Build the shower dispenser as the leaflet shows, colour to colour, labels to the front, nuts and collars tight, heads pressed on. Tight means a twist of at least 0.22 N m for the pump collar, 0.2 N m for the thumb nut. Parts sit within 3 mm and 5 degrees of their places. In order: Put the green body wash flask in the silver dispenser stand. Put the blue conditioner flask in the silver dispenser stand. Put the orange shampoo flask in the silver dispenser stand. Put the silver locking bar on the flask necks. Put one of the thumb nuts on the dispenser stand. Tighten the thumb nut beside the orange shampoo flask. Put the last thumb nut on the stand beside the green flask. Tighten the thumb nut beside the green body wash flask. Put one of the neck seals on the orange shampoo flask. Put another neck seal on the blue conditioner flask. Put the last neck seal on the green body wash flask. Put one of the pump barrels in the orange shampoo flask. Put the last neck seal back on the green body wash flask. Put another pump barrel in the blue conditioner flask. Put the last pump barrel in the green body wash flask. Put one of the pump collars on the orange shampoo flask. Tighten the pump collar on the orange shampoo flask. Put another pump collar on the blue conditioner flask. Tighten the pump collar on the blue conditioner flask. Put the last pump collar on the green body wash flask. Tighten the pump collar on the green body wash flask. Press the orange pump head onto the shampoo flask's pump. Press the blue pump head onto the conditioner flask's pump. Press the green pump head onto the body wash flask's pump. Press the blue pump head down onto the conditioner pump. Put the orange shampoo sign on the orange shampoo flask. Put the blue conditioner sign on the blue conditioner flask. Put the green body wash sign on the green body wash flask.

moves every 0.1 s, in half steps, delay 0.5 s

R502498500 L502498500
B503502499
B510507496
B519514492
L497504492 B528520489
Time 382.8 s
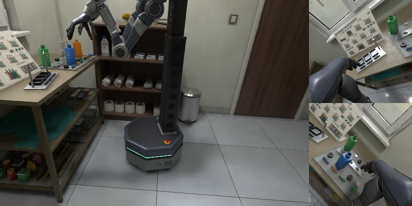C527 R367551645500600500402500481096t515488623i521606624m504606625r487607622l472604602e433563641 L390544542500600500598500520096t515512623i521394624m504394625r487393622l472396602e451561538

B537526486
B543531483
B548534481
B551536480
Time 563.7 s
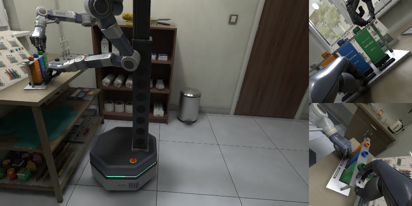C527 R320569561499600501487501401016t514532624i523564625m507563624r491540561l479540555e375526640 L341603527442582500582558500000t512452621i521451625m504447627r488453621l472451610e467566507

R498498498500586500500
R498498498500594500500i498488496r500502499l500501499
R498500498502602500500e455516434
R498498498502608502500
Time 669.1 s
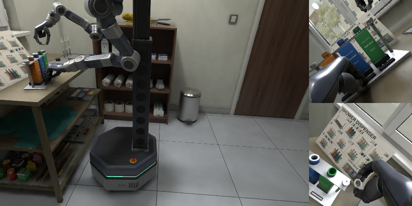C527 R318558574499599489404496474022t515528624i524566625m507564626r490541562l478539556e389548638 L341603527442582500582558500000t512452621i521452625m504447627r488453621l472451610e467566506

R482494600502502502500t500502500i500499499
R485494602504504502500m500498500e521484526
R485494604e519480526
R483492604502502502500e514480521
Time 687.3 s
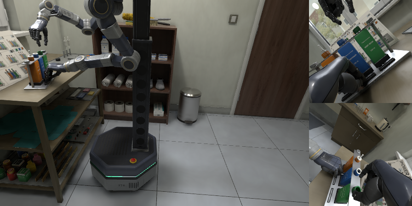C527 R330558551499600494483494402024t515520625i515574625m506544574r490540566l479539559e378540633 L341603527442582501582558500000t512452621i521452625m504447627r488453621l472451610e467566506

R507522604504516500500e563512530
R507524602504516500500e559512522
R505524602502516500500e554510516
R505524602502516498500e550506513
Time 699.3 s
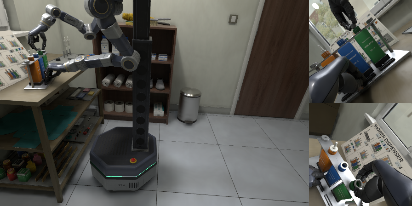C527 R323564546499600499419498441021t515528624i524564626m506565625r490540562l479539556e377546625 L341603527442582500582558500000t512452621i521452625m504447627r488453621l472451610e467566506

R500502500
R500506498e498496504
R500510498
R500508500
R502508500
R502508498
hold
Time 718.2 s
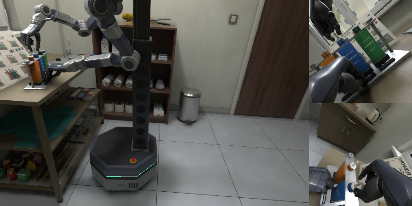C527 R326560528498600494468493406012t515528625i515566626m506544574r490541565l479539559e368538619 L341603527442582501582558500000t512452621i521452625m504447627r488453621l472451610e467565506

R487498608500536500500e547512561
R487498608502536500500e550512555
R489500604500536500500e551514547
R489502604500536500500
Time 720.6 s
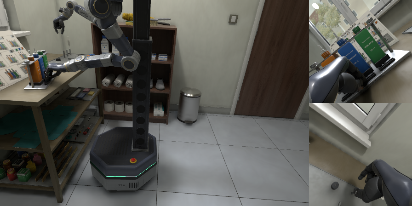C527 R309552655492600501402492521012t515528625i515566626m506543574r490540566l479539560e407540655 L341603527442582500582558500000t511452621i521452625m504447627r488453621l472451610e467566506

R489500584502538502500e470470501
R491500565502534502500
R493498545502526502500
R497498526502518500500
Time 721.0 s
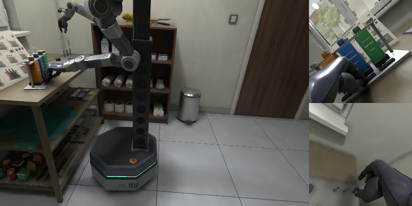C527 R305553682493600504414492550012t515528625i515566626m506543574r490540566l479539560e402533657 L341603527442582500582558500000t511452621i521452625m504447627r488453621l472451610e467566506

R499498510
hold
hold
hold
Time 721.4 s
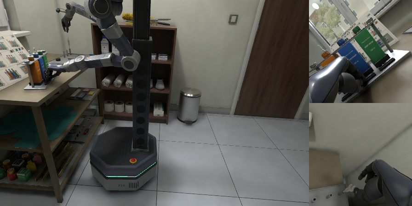C527 R303554700494600506430492571012t515528625i515566626m506543574r490540566l479539560e396527657 L341603527442582500582558500000t511452621i521452625m504447627r488453621l472451610e467566506

hold
R502498496
hold
R502498496
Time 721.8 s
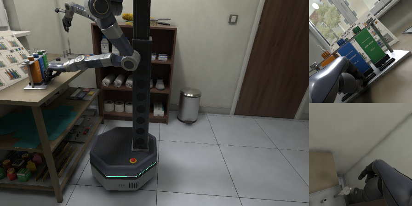C527 R302554703494600506434492575012t515528625i515566626m506543574r490540566l479539560e395526656 L341603527442582500582558500000t511452621i521452625m504447627r488453621l472451610e467566506

hold
hold
hold
R506516499
R508536501
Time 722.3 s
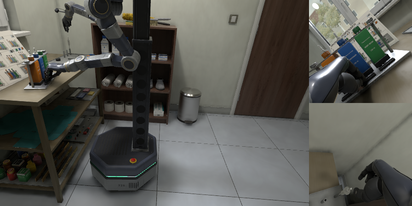C527 R302554702494600507434491575012t515528625i515566626m506543574r490540566l479539560e395527656 L341603527442582500582558500000t511452621i521452625m504447627r488453621l472451610e467566506

R508546501
R506546499
R504538498
R502526498
R502520498
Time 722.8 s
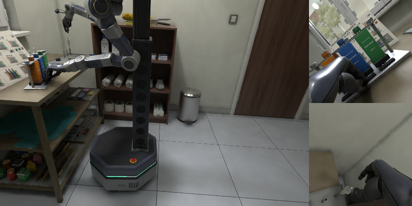C527 R303558702494600507434491574012t515528625i515566626m506543574r490540566l479539560e396529656 L341603527442582500582558500000t511452621i521452625m504447627r488453621l472451610e467566506

R502516498
hold
R502500498
hold
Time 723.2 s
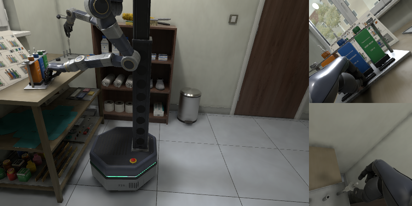C527 R303567703495600506434492575012t515528625i515566626m506543574r490540566l479539560e397533654 L341603527442582500582558500000t511452621i521452625m504447627r488453621l472451610e467566506

hold
Rt500505500i500494500
hold
Rt500505500i500493500
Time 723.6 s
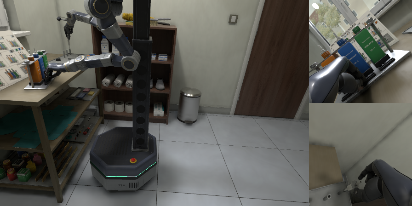C527 R303569703494600507434491575012t515528625i515566626m506543574r490540566l479539560e397534654 L341603527442582500582558500000t511452621i521452625m504447627r488453621l472451610e467566506

R502498498t500505500i501493500
Rt500505500i501493500
Rt500505500i501493500
Rt500505500i501494499
Rt500502499
Rt501505498i501494498m500500498r500500499l500501498
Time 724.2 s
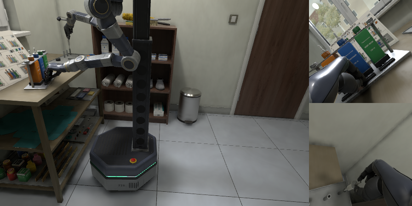C527 R303569703494600507434491575003t515533625i516559626m506544574r490540566l479539560e397534654 L341603527442582500582558500000t511452621i521452625m504447627r488453621l472451610e467566506

Rt501506497i500496498m500500497r500500497l501500497
Rt501507498m500500497
Rt501506499m500500497r500500497l500500497
hold
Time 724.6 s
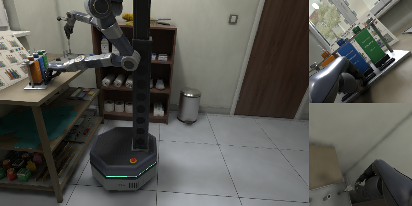C527 R303569703494600507434491575000t515536625i517553626m506544574r490540566l479539560e397534654 L341603527442582500582558500000t511452621i521452625m504447627r488453621l472451610e467566506

Rt501506498m500500497r500501498
Rl500501499
R502490498m500500498r499501498
R502474496
R502452496e499478510
R502432496e497468514
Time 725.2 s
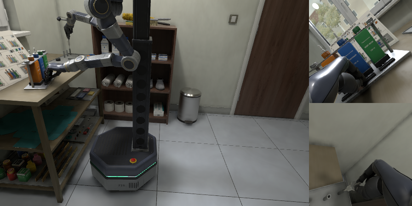C527 R303569703494600507434491575000t515535625i516552626m506544569r490541561l478539555e397534654 L341603527442582500582558500000t511452621i521452625m504447627r488453621l472451610e467566506

R503418490
R506410477
R509420455500494500500
R512446424500486500500
R512470400500480500500e518516502
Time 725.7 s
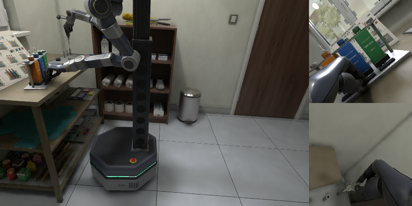C527 R303562703494600507434491574000t515535625i517551625m506544568r490541560l478540555e397530656 L341603527442582500582558500000t511452621i521452625m504447627r488453621l472451610e467566506

R513482390498476500500e516518500
R515486390498474498500e512520497
R515486390500474498500e503518494
R515486390500474498500e499514492
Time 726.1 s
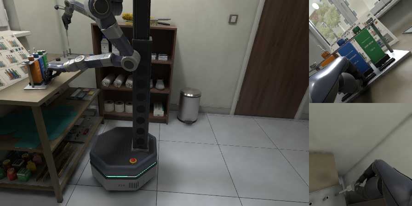C527 R305545695494600507432491572000t515534625i517551625m506544568r490541560l478540555e398527658 L341603527442582500582558500000t511452621i521452625m504447627r488453621l472451610e467566506

R515486390498474500500e497512492
R515486390498474500500t502508498e491508491
R513486390498474498500e485504490
R513484390500474498500e479500488
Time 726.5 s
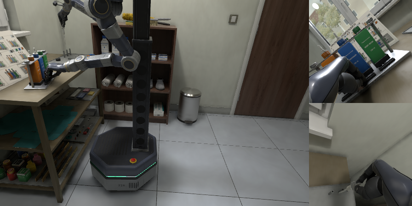C527 R307541672493600506420491559000t515534625i517551625m506544568r490541560l478540555e401531657 L341603527442582500582558500000t511452621i521452625m504447627r488453621l472451610e467566506

R513484390500474500500e477500488
R513484390498474500500e472498487
R515484392498474500500e468492485
R515482394500476500500
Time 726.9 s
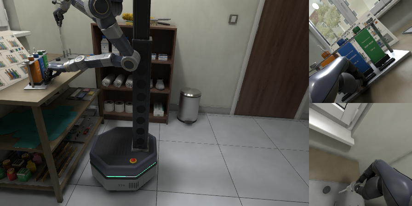C527 R310538648492600504410491542000t515535625i517551625m506544568r490541560l478540555e399533655 L341603527442582500582558500000t511452621i521452625m504447627r488453621l472451610e467565506

R515480394500476498500
R513482394500474498500
R513484396500474500500e459486474
R515484396498474500500e459482472
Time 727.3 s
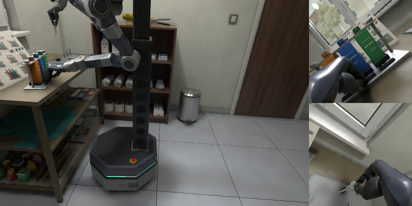C527 R313535624491600502403491524000t515535625i517551625m506544568r490541560l478540555e393533652 L341603527442582500582558500000t511452621i521452625m504447627r488453621l472451610e467566506

R515484394498474500500e454482465
R515484394500476500500e449480457
R515482394500476500500e451478455
R515482394500474500500e453478451
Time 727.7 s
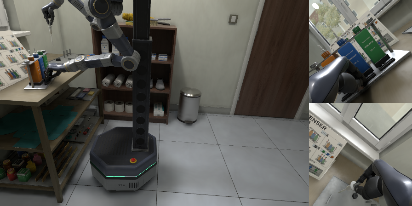C527 R315531601491600501400491505000t515535625i517551625m506544568r490541560l478540555e384530647 L341603527442582500582558500000t511452621i521452625m504447627r488453621l472451610e467565506

R515482394500474500500e454478447
R514484400498476500500e460478446
R511486412498476500500
R509488431500476500500
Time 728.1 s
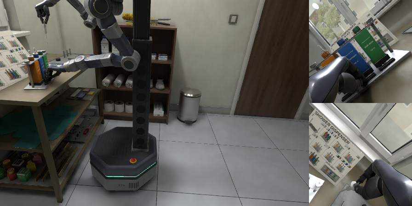C527 R318528578492600499401491486000t515535625i517551625m506544568r490541560l478540555e373525638 L341603527442582500582558500000t511452621i521452625m504447627r488453621l472451610e467565506

R507492449500480500500
R505494469498488500500
R503496488
R502498498
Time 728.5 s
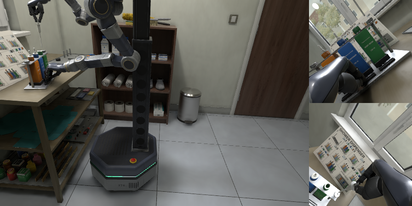C527 R321524556492600497406492467000t515535625i517551625m506544568r490541560l478540555e364520626 L341603527442582500582558500000t511452621i521452625m504447627r488453621l472451610e467566506

R502500500500500502500
hold
hold
hold
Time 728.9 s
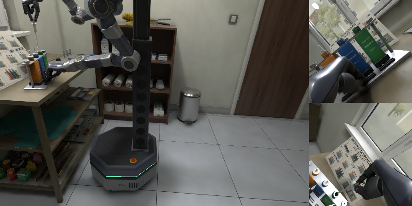C527 R322523546493600496411492456000t515535625i517551625m506544568r490541560l478540555e362519622 L341603527442582501582558500000t511452621i521452625m504447627r488453621l472451610e467566506

hold
R502500500
hold
hold
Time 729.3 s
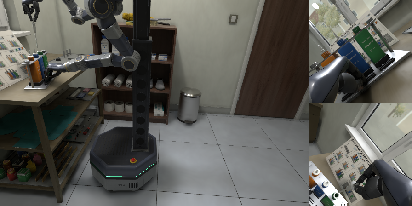C527 R322523546492600496411491456000t515535625i517551625m506544568r490541560l478540555e362519622 L341603527442582500582558500000t511452621i521452625m504447627r488453621l472451610e467566506

R502504500502500498500
R502508500504500496500
R504512498504500496500
R504514498504500496500
R502526498
R502542498
R502558498e517536512
R502568498e522540514
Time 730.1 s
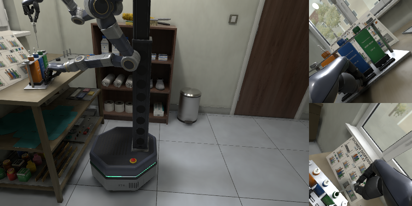C527 R322524546494600498410494456000t515535625i517551625m506544568r490541560l478540555e362520622 L341603527442582500582558500000t511452621i521452625m504447627r488453621l472451610e467566506

R502570498e523544512
R504566498e523542510
R504554500
R502542500
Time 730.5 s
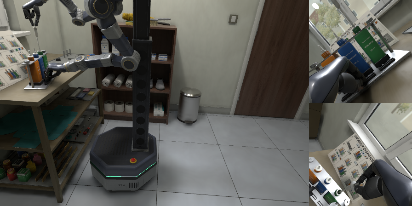C527 R322532546496600499410496456000t515535625i517551625m506544568r490541560l478540555e364525623 L341603527442582501582558500000t511452621i521452625m504447627r488453621l472451610e467566506

R500538500
R500538500
R502538500
R502536500
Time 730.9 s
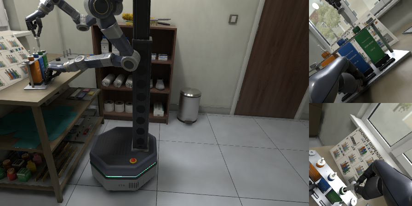C527 R323547546496600499410496456000t515535625i517551625m506544568r490541560l478540555e369534625 L341603527442582500582558500000t511452621i521452625m504447627r488453621l472451610e467566506

R502528500
R502518500
R502508500
hold
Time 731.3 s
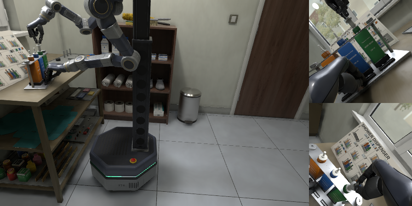C527 R322556546496600499410496456000t515535625i517551625m506544568r490541560l478540555e372539626 L341603527442582501582558500000t511452621i521452625m504447627r488453621l472451610e467566506

R502500498
hold
hold
hold
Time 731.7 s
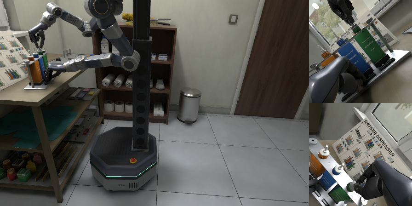C527 R322561546496600499410496456000t515535625i517551625m506544568r490541560l478540555e374542626 L341603527442582500582558500000t511452621i521452625m504447627r488453621l472451610e467566506

R502498500t500504499i500499500
Rt500499500i500501500
Rt500498500i500501500
Rt500497500i499502501
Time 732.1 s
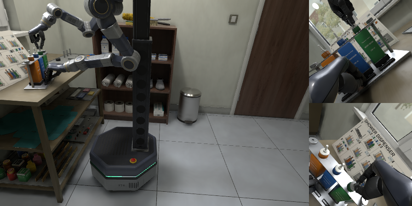C527 R322562546496600499410496456000t515535625i517551625m506544568r490541560l478540555e374542626 L341603527442582500582558500000t511452621i521452625m504447627r488453621l472451610e467566506

Rt500497499i499505501
Rt500494500i498513501m500500502r500500502l500500501
Rt500486500i498522501m500500504r500499503l501499502
Rt500480500i499522500m500500502r500499505l501498503
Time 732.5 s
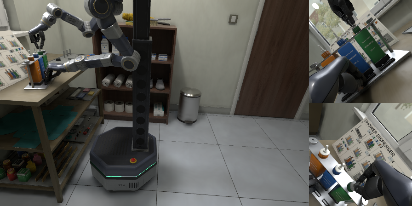C527 R322561546496600499410496456000t515533625i517551626m506544568r490541560l478540555e374542626 L341603527442582500582558500000t511452621i521452625m504447627r488453621l472451610e467566506

Rt500483500i500519499m500500502r500499503l501499503
Rt500492500m500500502r500500502
Rt500499500i500504499m500500503r500500502
Rt500502500m500500503l500500501
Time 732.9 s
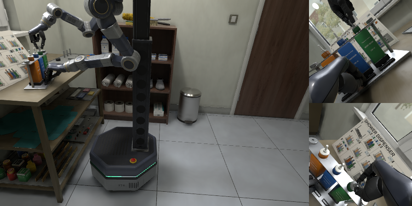C527 R322561546496600499410496456008t515528624i516559626m506544569r490541561l478540555e374542626 L341603527442582500582558500000t511452621i521452625m504447627r488453621l472451610e467566506

hold
Rl500500501
R502488500e494488503
R502468500e486478501
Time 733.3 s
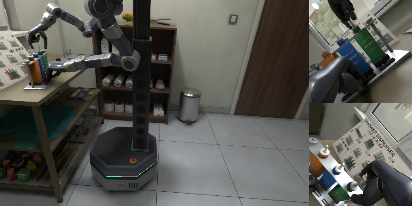C527 R322561546496600499410496456036t515511625i515581626m506544572r490540565l479539558e374542626 L341603527442582500582558500000t511452621i521452625m504447627r488453621l472451610e467566506

R499456510e487476507
R495454529
R488474556
R484508578500498498500
R481530590
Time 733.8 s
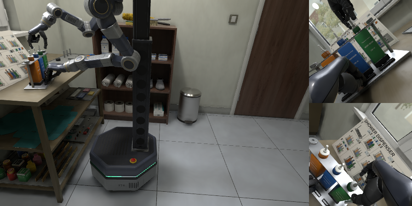C527 R322559546496600499410496456034t515512625i515580625m506544574r490540566l479539560e373539626 L341603527442582501582558500000t511452621i521452625m504447627r488453621l472451610e467565506

R480534597500498500500e560522550
R480536597500496500500e559516546
R480538593
R479536591502498498500
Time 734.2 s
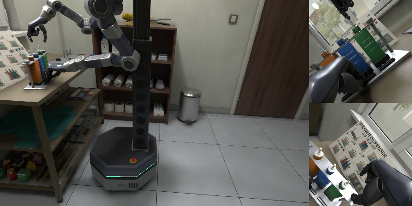C527 R320553555496600499410496456034t515512625i515580625m506544574r490540566l479539560e377539633 L341603527442582501582558500000t511452621i521452625m504447627r488453621l472451610e467566506

R479538591502498498500
R480538593
R480538593500498500500e534504519
R480536593
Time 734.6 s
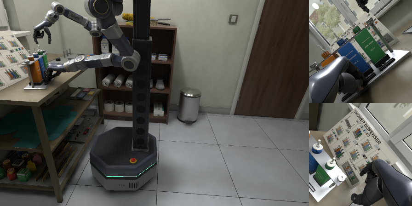C527 R316561576497600498411496454034t515512625i515580625m506544574r490540566l479539560e390544643 L341603527442582500582558500000t511452621i521452625m504447627r488453621l472451610e467566506

R480536595502498500500
R480538595502496498500
R482540594
R482538592502498500500e501490508
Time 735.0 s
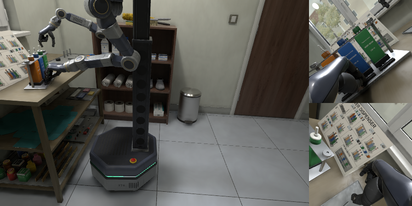C527 R311570597498600499412497452034t515512625i515580625m506544574r490540566l479539560e399546647 L341603527442582500582558500000t511452621i521452625m504447627r488453621l472451610e467566506

R479536591e491484507
R481530582502498500500
R483526572
R488522558500498500500
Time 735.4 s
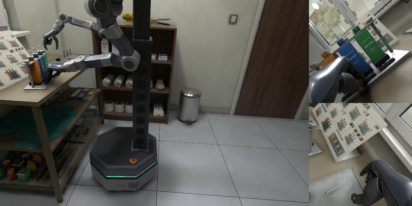C527 R306578619499600499413499450034t515512625i515580625m506544574r490540566l479539560e401546648 L341603527442582500582558500000t511452621i521452625m504447627r488453621l472451610e467566506

R492516541
R497508524502498500500
R499502510
hold
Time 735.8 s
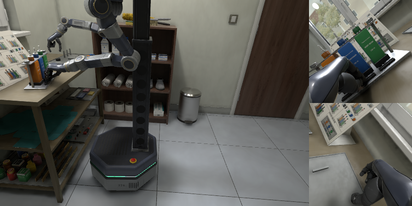C527 R302586638500600499414500449034t515512625i515580625m506544574r490540566l479539560e398542649 L341603527442582500582558500000t511452621i521452625m504447627r488453621l472451610e467565506

R502498498
hold
hold
hold
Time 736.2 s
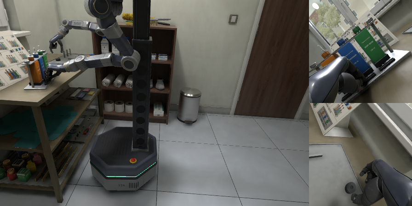C527 R300590646500600500415500448034t515512625i515580625m506544574r490540566l479539560e396541649 L341603527442582500582558500000t511452621i521452625m504447627r488453621l472451610e467565506

Rt500498500i501504501m500500504
Rt500490501i503511501m499504522
Rt500481500i505520500m499527543
Rt500479498i506519498m500552544
Rt500485497i506511498m501553527
Ri504506498m501538508
Rm501518500
